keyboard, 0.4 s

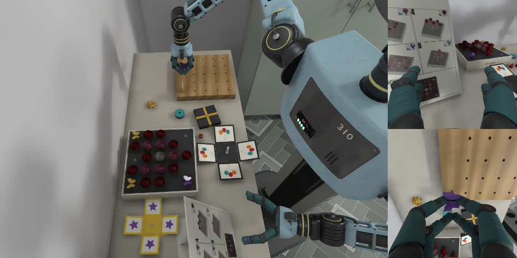R -51 728 754, 0 100 -6, 100 0 5, 9, tips 18 -13 130, 19 12 131, -19 6 130, -19 -5 130. L 162 756 154, -95 26 19, 20 0 98, 112, tips 19 66 131, 19 -66 131, -19 -66 131, -19 66 131. Base. Camera 1642, 0 85 53, 100 1 0

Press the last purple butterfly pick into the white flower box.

R> a4 s89 x9
